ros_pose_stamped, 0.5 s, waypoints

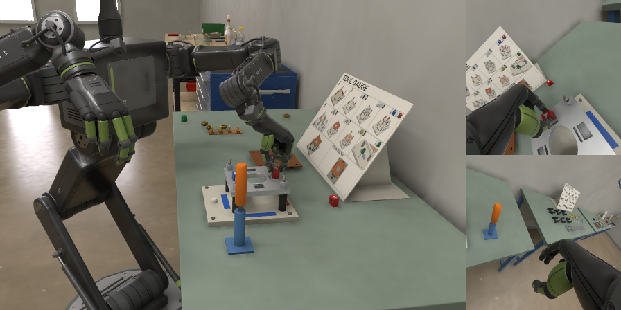R 430 -331 245, 0 0 -100, 100 -8 0, 41, tips 15 19 124, 24 75 125, 6 75 126, -10 40 66, -21 39 60. L 530 80 104, 0 0 -100, -71 -70 0, 4, tips 16 -32 124, 16 -57 126, 7 -45 63, -10 -43 56, -22 -42 50. Base. Camera 1002 -747 517, -55 75 -37, 80 60 2
right_pose: {position: {x: 0.4298, y: -0.3310, z: 0.2454}, orientation: {x: 0.736, y: 0.677, z: -0.001, w: 0.001}}
right_gripper: {position: 0.0408}
right_thumb: {thumb_x: 0.0148, thumb_y: 0.0188, thumb_z: 0.1244}
right_index: {index_x: 0.0239, index_y: 0.0747, index_z: 0.1253}
right_middle: {middle_x: 0.0064, middle_y: 0.0745, middle_z: 0.1256}
right_ring: {ring_x: -0.0098, ring_y: 0.0403, ring_z: 0.0658}
right_little: {little_x: -0.0211, little_y: 0.0386, little_z: 0.0596}
left_pose: {position: {x: 0.5303, y: 0.0803, z: 0.1044}, orientation: {x: -0.922, y: 0.386, z: 0.001, w: 0.000}}
left_gripper: {position: 0.0040}
left_thumb: {thumb_x: 0.0158, thumb_y: -0.0322, thumb_z: 0.1243}
left_index: {index_x: 0.0163, index_y: -0.0573, index_z: 0.1255}
left_middle: {middle_x: 0.0065, middle_y: -0.0451, middle_z: 0.0630}
left_ring: {ring_x: -0.0100, ring_y: -0.0435, ring_z: 0.0556}
left_little: {little_x: -0.0219, little_y: -0.0419, little_z: 0.0504}
base: {forward: 0.0000, left: 0.0000, turn_left: 0.000}

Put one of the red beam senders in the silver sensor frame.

right_pose: {position: {x: 0.4298, y: -0.3311, z: 0.2454}, orientation: {x: 0.736, y: 0.677, z: -0.001, w: 0.001}}
right_gripper: {position: 0.0411}
right_thumb: {thumb_x: 0.0148, thumb_y: 0.0189, thumb_z: 0.1244}
right_index: {index_x: 0.0238, index_y: 0.0750, index_z: 0.1253}
right_middle: {middle_x: 0.0059, middle_y: 0.0753, middle_z: 0.1257}
right_ring: {ring_x: -0.0099, ring_y: 0.0404, ring_z: 0.0657}
right_little: {little_x: -0.0208, little_y: 0.0386, little_z: 0.0595}
left_pose: {position: {x: 0.5300, y: 0.0810, z: 0.0962}, orientation: {x: -0.922, y: 0.386, z: 0.001, w: 0.000}}
left_gripper: {position: 0.0000}
left_thumb: {thumb_x: 0.0167, thumb_y: -0.0442, thumb_z: 0.1210}
left_index: {index_x: 0.0180, index_y: -0.0460, index_z: 0.1214}
left_middle: {middle_x: 0.0065, middle_y: -0.0452, middle_z: 0.0633}
left_ring: {ring_x: -0.0101, ring_y: -0.0437, ring_z: 0.0555}
left_little: {little_x: -0.0215, little_y: -0.0419, little_z: 0.0504}
